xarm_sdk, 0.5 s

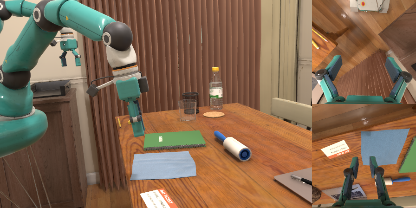R 38 -784 889, 8 -11 -99, 83 56 0, 26. L 434 -61 1020, 0 0 -100, 0 100 0, 96. Camera -497 -1215 1094, 80 56 -21, 56 -83 -7
right.set_servo_cartesian([37.8, -783.9, 889.3, 179.8, 7.9, 124.0])
right.set_gripper_position(233)
left.set_servo_cartesian([434.4, -60.6, 1019.7, 180.0, -0.1, -180.0])
left.set_gripper_position(850)

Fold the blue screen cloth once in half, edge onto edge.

right.set_servo_cartesian([54.9, -817.1, 827.8, 179.8, 7.8, 123.5])
left.set_servo_cartesian([434.4, -60.7, 1019.7, 180.0, 0.0, -180.0])
